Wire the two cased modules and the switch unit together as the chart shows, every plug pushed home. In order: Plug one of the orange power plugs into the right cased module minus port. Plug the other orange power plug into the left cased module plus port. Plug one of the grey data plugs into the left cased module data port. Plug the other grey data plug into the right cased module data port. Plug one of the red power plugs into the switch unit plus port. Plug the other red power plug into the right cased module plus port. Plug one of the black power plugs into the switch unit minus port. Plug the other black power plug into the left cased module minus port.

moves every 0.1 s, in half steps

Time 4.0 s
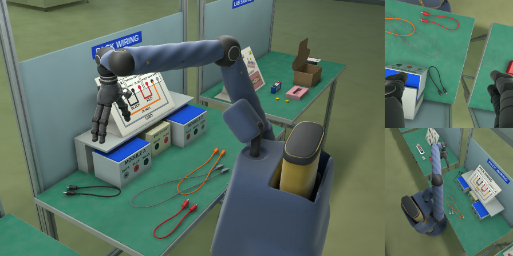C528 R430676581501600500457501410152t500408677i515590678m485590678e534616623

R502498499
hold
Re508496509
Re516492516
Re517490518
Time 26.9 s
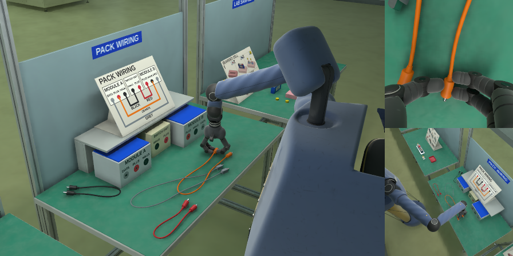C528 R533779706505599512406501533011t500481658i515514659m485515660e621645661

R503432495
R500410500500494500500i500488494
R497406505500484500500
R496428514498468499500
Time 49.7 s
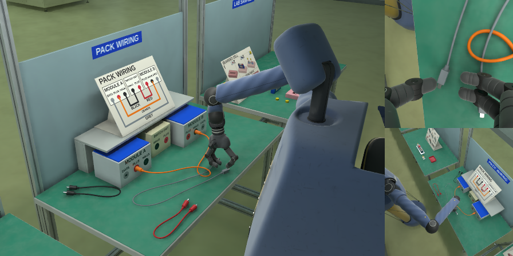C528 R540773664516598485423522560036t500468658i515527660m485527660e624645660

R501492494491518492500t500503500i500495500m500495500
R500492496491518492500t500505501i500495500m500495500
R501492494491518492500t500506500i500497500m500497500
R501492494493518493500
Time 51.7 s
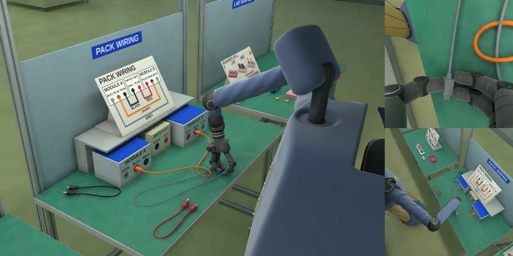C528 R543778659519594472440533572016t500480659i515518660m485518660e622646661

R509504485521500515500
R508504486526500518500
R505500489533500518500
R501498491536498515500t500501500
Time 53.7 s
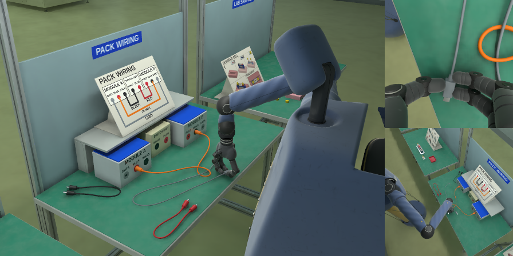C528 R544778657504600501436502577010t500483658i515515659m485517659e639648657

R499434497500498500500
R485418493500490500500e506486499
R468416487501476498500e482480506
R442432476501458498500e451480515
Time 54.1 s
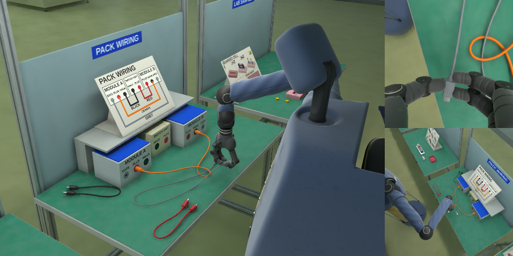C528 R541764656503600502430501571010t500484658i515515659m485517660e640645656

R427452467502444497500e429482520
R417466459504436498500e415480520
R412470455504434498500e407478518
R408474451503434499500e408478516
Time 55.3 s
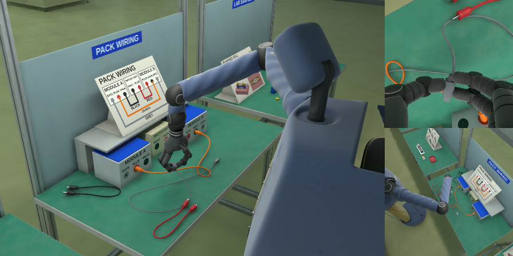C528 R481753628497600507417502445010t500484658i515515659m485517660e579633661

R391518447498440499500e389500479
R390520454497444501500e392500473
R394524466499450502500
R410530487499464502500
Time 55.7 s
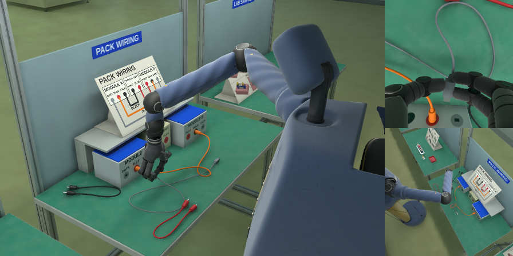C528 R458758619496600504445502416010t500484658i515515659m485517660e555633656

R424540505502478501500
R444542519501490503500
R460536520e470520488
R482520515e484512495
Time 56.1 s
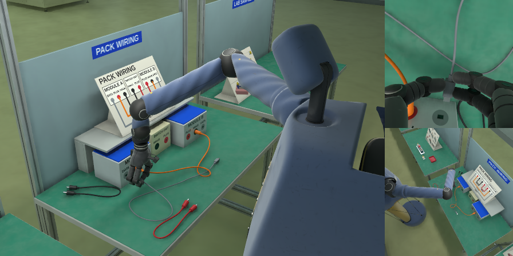C528 R445767622496600503455501411010t500484658i515515659m485517660e544637652

hold
hold
hold
hold
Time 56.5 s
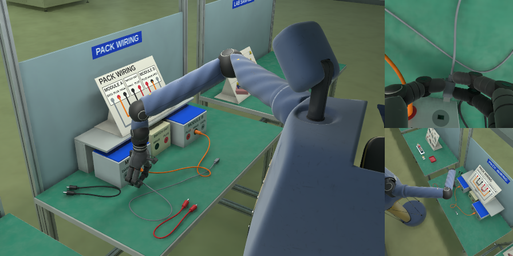C528 R444768622495600504454501411010t500484658i515515659m485517660e543638651

R500496500
hold
R500496500
hold
hold
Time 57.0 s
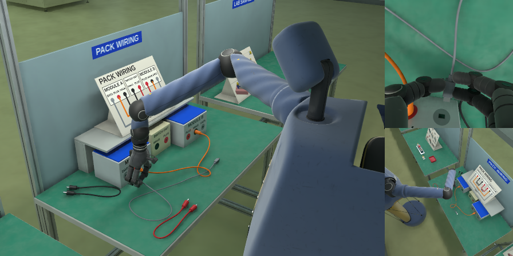C528 R444768623495600504454501411010t500484658i515515659m485517660e544638652

R501498498
hold
R491498506498500499500
R472496518497500498500
R460498527497502498500
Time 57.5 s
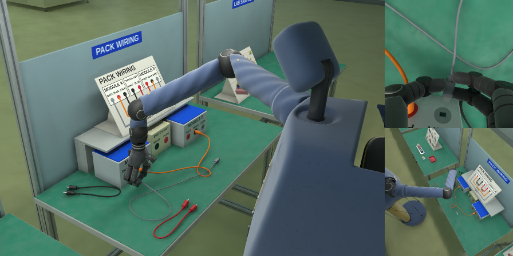C528 R442768625496600502454500411010t500484658i515515659m485517660e542638651

R460498527
R469496521498500499500
R477496511
R487496506
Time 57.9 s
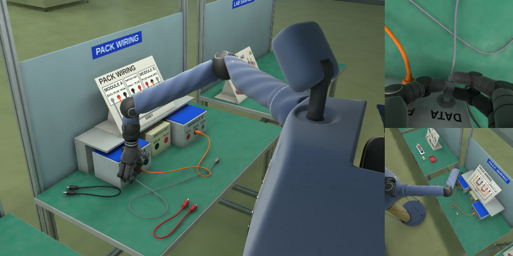C528 R435768630497600501454499411010t500484658i515515659m485517660e537639648

R493496503
hold
hold
hold
R496498500
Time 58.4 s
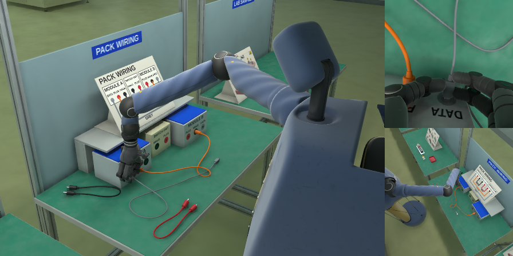C528 R434768630497600501454499411010t500484658i515515659m485517660e536639648

R492498502
R490496505
R487496506
R487498506
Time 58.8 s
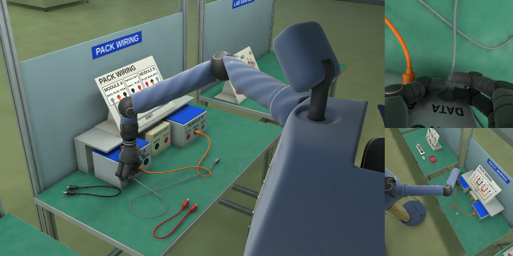C528 R433768631497600501454499411010t500484658i515515659m485517660e535640648

R488498504
hold
R494496501
R499494497
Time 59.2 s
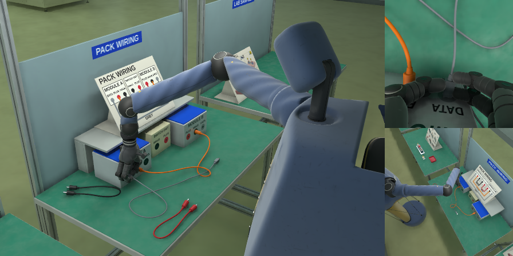C528 R433768631497600501454499411010t500484658i515515659m485517660e535640648

R503496495
R504496493
hold
R503496495
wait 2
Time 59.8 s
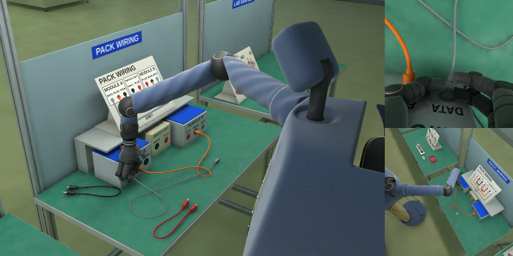C528 R433768631497600501454499411010t500483659i515515659m485517660e536639648

R504486493t500513492i500491496m500489495
R508472491t500503497i500500499m500497498
R521452480t500492499i500509501m500507499
R538436472502502501500t500488500i500513501m500510499
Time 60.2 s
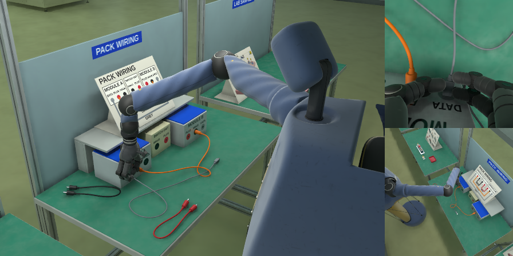C528 R434764630497600501454499411011t500483658i515515658m485517659e538638649

R558442479502508501500t500486502m500512501
R570462494502514501500t500493501m500507501e556486523
R582478515502524501500e575490527
R592484530502534501500
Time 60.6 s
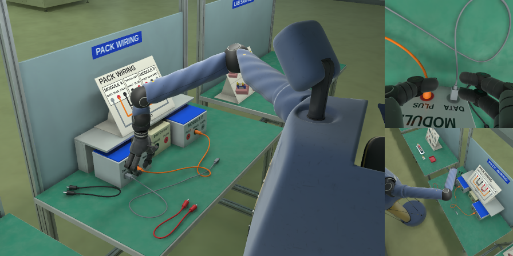C528 R448755629495600503445500416034t500471659i515527660m485528660e551633654

R606486542502540501500
R609478548503542502500
R613484553504542500500e607504524
R610486554503540499500e606504518
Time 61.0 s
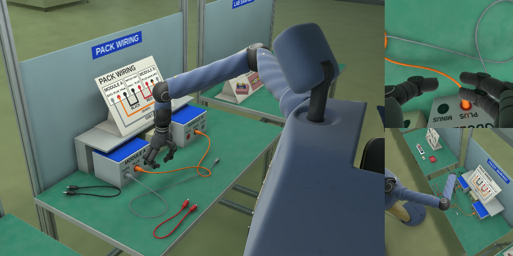C528 R470753639495600507423500436034t500471659i515527660m485528660e575634660

R605490555503538499500e607506514
R606494556503536499500e607512509
R606492560501536498500e609512506
R608494562501534498500e605512501
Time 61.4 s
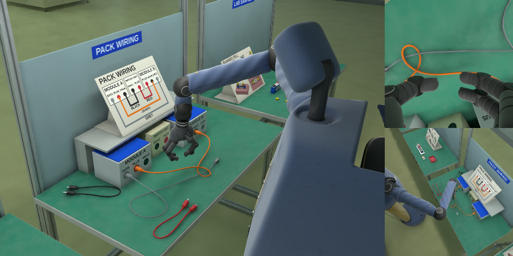C528 R492751652496600509409500459034t500471659i515527660m485528660e598635662

R608498564501534498500
R603500566500536500500
R600514566498544499500
R596532566498552499500
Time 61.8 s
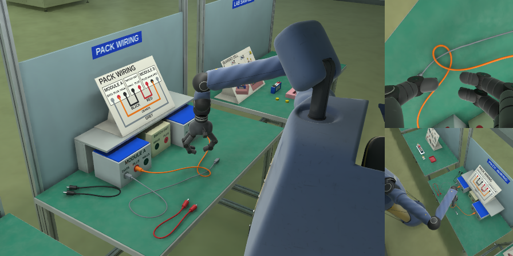C528 R514753666499600509401500485034t500471659i515527660m485528660e619639661

R582550565498562499500
R567560560498564499500
R548556544498556499500
R533544527500542500500
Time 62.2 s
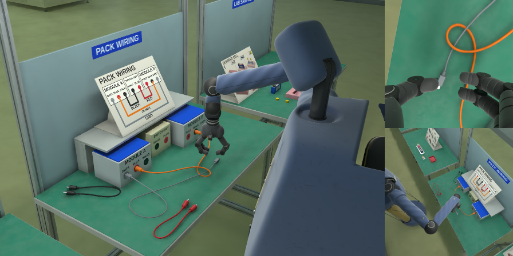C528 R528765679503600506404501528034t500471659i515527660m485528660e627643660

R517522510502524501500
R506504501
hold
hold
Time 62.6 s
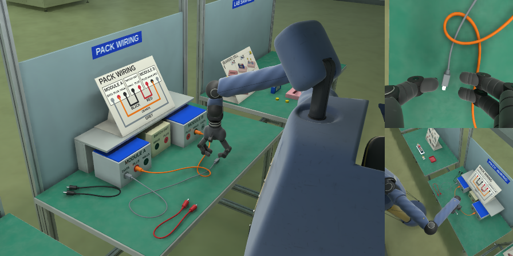C528 R531768680503600506408501538034t500471659i515527660m485528660e629644659

hold
hold
R500498496
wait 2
R500496496
hold
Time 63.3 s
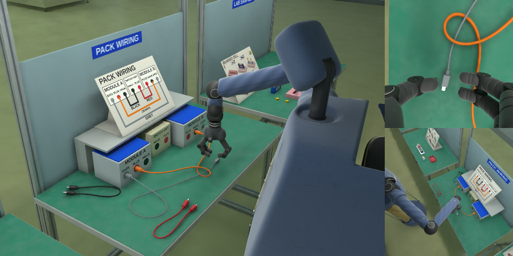C528 R530768680503600506407501538034t500471659i515527660m485528660e628644659

hold
R501500506490504489500t500507500i500495500m500495500
R501504510483510478500e415488516
R498508515479512473500m500495500e392488516
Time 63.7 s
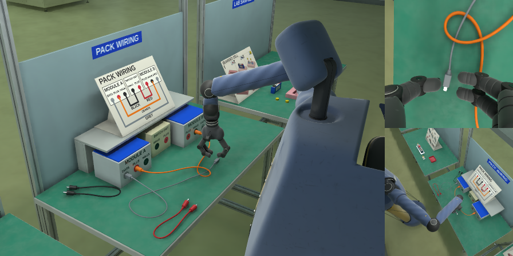C528 R531769681513599498410512541025t500477659i515523660m485524660e621643661

R498508515477512472500t500503500i500495500m500495500e386494514
R501508514476510474500i500495500m500495500e384498509
R500502512479508477500t500502500e389492505
R502498508488504485500t500499499i500499500m500499500e423496500
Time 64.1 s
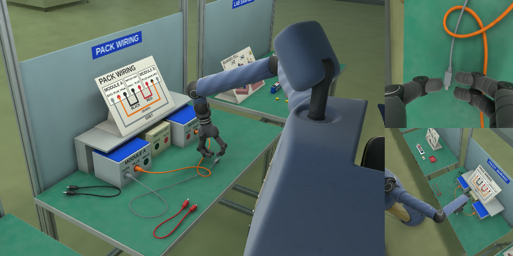C528 R531771685528594481416534543018t500479659i515519660m485519660e600641663

R502496501497502493500t500503498i500497499m500497499e462500500
Rt500500499i500499500m500499500
Rt500503499i500497499m500497499
Rt500501501i500501501m500501501
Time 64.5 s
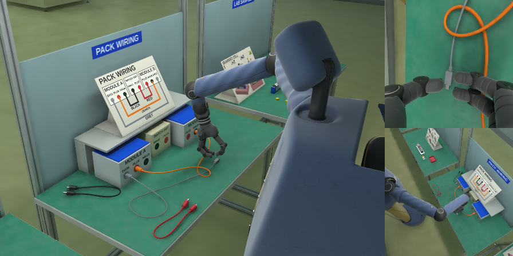C528 R531771685529594480417535543014t500480657i515517659m485517659e596640663

hold
R500508496t500500501
R502526489
R504534486
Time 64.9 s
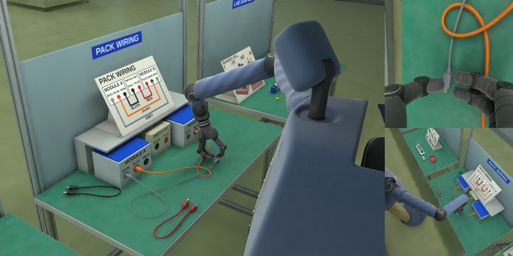C528 R531775684530594481417535543015t500481659i515518660m485518660e595642663

R504524490
R507512493
R511502490
R517502487
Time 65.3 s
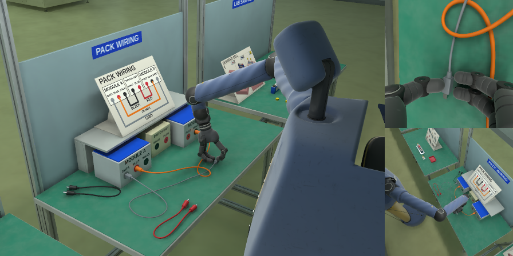C528 R533777682530594481417535543014t500481657i515518660m485518660e596643663

R516502489
R515504491502500504500t500499502
R512504491505500510500
R513504490510500518500t500500501
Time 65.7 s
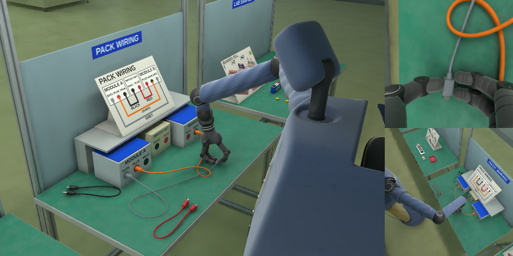C528 R535779681525595483416530544016t500480659i515518660m485519660e602643663

R515504491515500526500
R512502491522500530500m500499500
R510500492526500530500t500500499
R502498492523500524500
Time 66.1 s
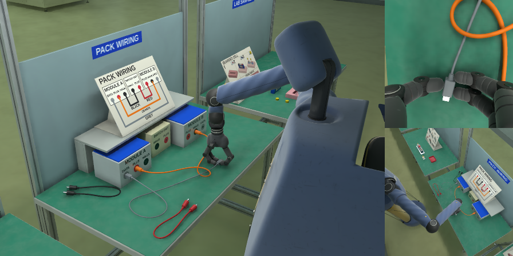C528 R537780680507600499412507547016t500480659i515518660m485518660e624644660

R500496496513500513500
hold
hold
hold
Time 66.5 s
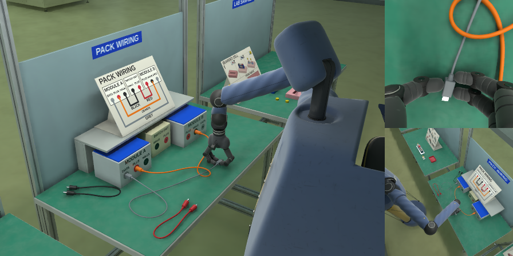C528 R536780680504600502412502547016t500480658i515518660m485518660e629645659

hold
hold
R503494495
hold
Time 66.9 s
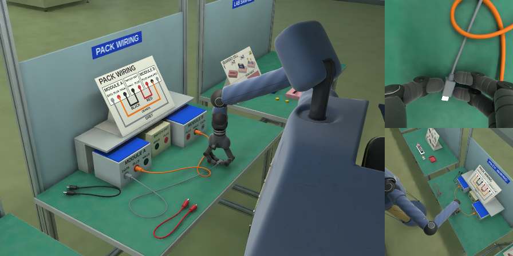C528 R537780680503600502412502547016t500480658i515518660m485518660e630645659

R502496497
hold
hold
Rt500502500i500497500m500497500
R502498497t500505500i500495500m500495500
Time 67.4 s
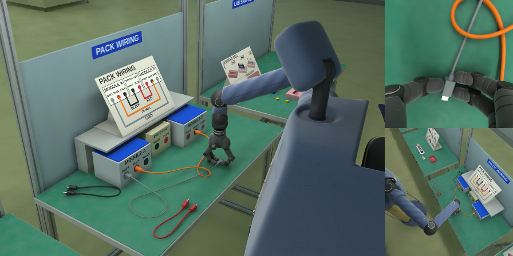C528 R537780680503600502412502547015t500480658i515518660m485517660e630645659

Rt500502500i500495500m500495500
Rt500502499i500499499m500499499
Rt500506496i500496497m500496497
Rt500510493i500493495m500493495
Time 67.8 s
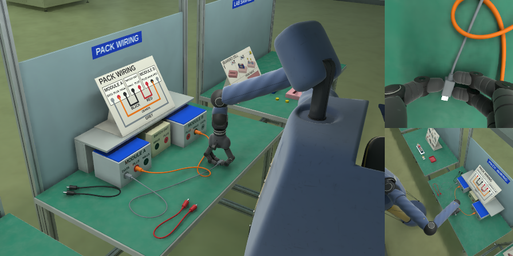C528 R537780680503600502412502547013t500481659i515516660m485516660e630645659

Rt500511494
R499496497t500511494i500492496m500492496
Ri500492497m500492497
R497496498
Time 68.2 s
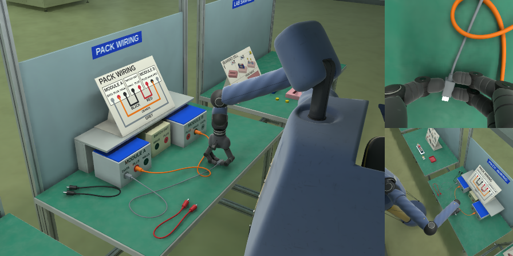C528 R537780680503600502412502547011t500482658i515515659m485515659e630645659

Rm500491496
hold
hold
R502490497t500514492i500489495m500488495
R502478497t500515491i500488494m500488494
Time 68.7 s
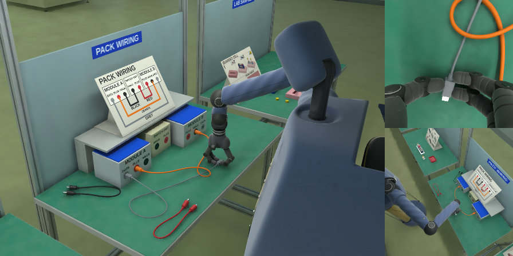C528 R536780680503600502412502547011t500482658i515515659m485515659e630645659

R502452497
R502428501500496500500t500516491m500487494
R501416517500484500500
R503422537500468500500
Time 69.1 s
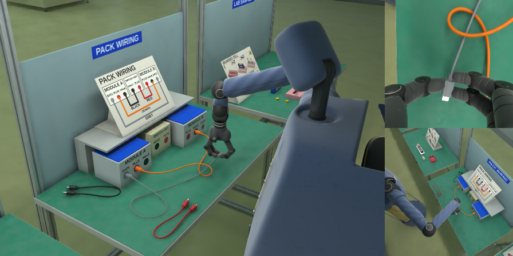C528 R537767681503600503410501543010t500482659i515515659m485515660e634644658

R507448561501450498500
R511474577501438498500
R513492586501432498500
R514494588503428499500
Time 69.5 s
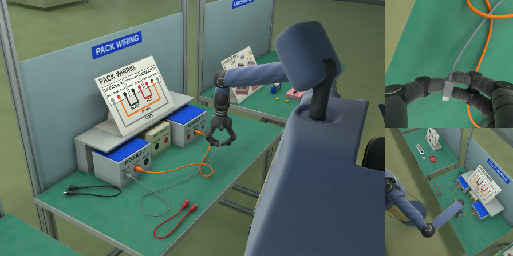C528 R538761696502600503400502503010t500482659i515515659m485515660e635643658

R511492589503426499500
R509488588504428500500
R508488587503428502500
R508488590503426502500
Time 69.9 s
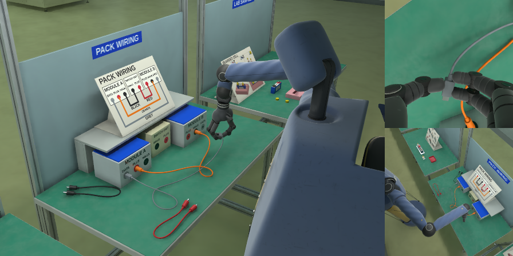C528 R540760715499600505412501452010t500482659i515515659m485515660e633643658

R507490591502428501500
R503496591504432500500
R486512583504444500500
R469528573504458500500
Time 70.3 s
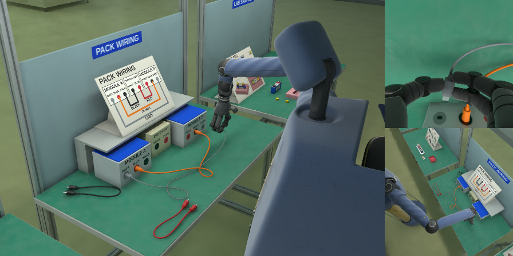C528 R540760734496600504444501417010t500482659i515514659m485515660e623643661

R458538554503476499500e386484514
R457538535
R472518518
R492508502
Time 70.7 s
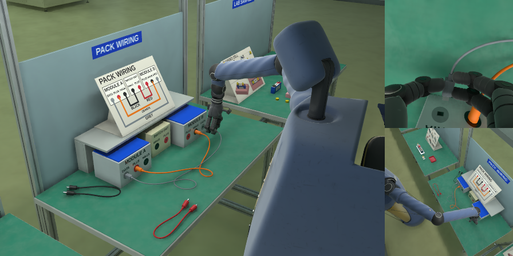C528 R532768743496600503453501412010t500482659i515514659m485515660e605641663

hold
hold
R501496498502500501500
R499496497
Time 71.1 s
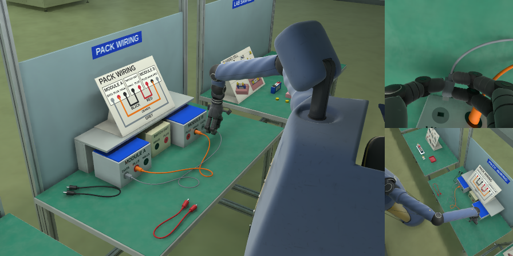C528 R533768743496600504453502412010t500482659i515514659m485515660e606641662

hold
hold
hold
R487496510499498502500
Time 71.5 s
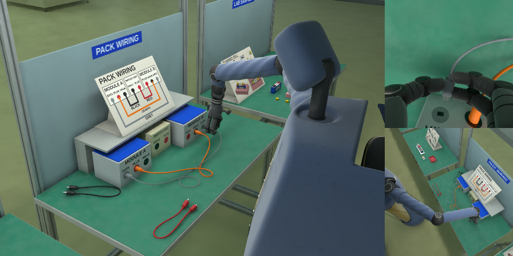C528 R532768743495600505453502412010t500482659i515514659m485515660e606641662

R473496525500496504500
R464496527
R470496522501500503500
R477494514
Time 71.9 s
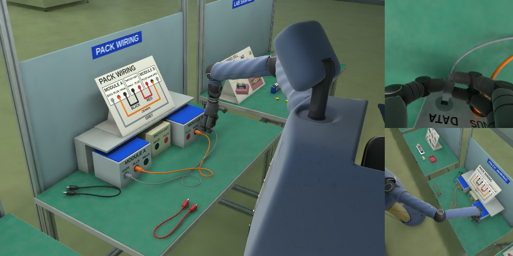C528 R526768749493600504455500411010t500482659i515514659m485515660e596642663

R488494509
R492492502
hold
hold
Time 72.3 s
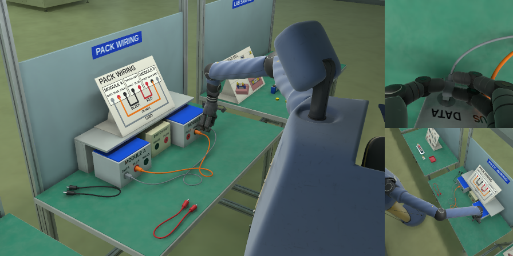C528 R525768750493600504454500411010t500483659i515515659m485515660e594643663

hold
hold
R491494504
R487494506
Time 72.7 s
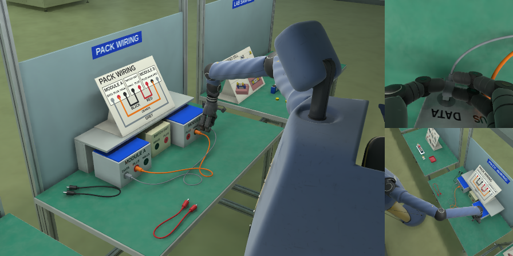C528 R525768750493600504454500411010t500483659i515515659m485516660e593643663

R481494507
R480494509
R479494508
R479494508
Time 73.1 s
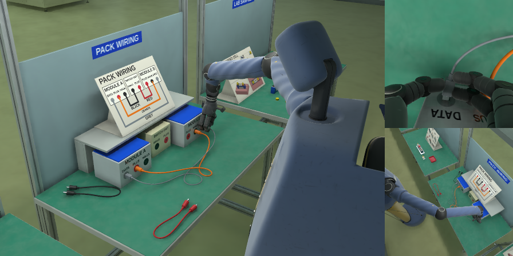C528 R524768751493600504454500411010t500483659i515515659m485515660e591644662

R485494502
R490492496
R497494493
R501494491
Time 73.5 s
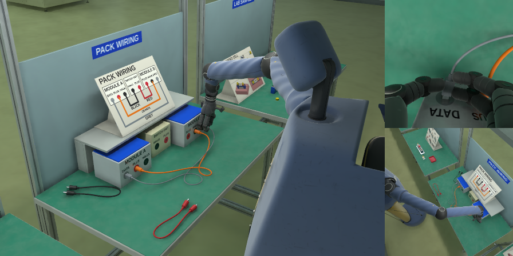C528 R523768752493600504454500411010t500482659i515515659m485515660e590644663

R505492489500498500500
R504492490
hold
hold
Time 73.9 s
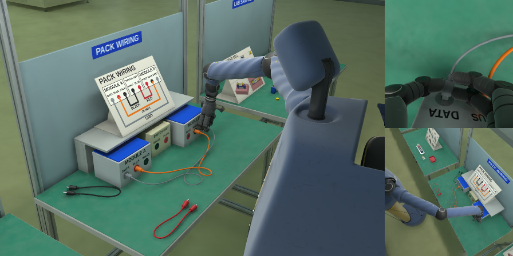C528 R523768751493600504454500411010t500482659i515514659m485515661e592643663

hold
hold
R490496501
R480496509
